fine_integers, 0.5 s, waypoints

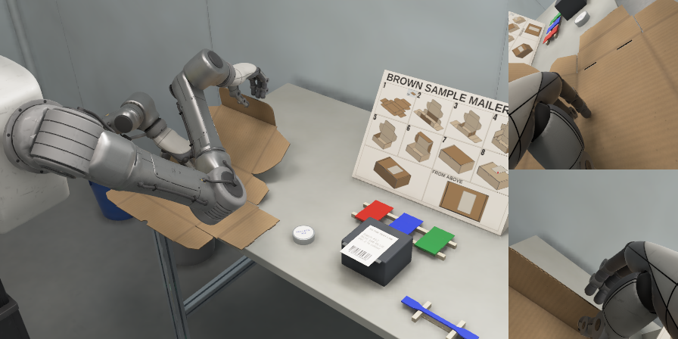R 727 -38 1009, 30 2 -95, 95 5 30, 27, tips 15 32 134, 24 76 135, 7 73 135, -12 73 132. L 525 48 817, 8 2 -100, -29 96 0, 55, tips 11 -2 134, 14 -98 135, 7 -48 72, -11 -45 64. Base. Camera -355 -1162 1846, 57 60 -57, 68 -73 -8
72665,-3781,100898,20059,21135,3298,2670,1548,3160,13367,2439,7618,13528,666,7282,13508,-1181,7322,13165,52451,4801,81705,-4488,30296,106,5507,1060,-156,13353,1360,-9790,13459,673,-4776,7152,-1089,-4470,6360,0,0,0

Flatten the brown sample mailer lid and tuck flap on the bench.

72367,-3811,102181,20018,21093,3248,5441,1279,1658,13404,2441,8849,13532,664,8566,13527,-1182,8654,13172,52256,4826,80897,-4438,30406,147,4053,1062,-562,13443,1563,-9695,13589,672,-4744,7625,-1090,-4367,6721,-1,9,-3
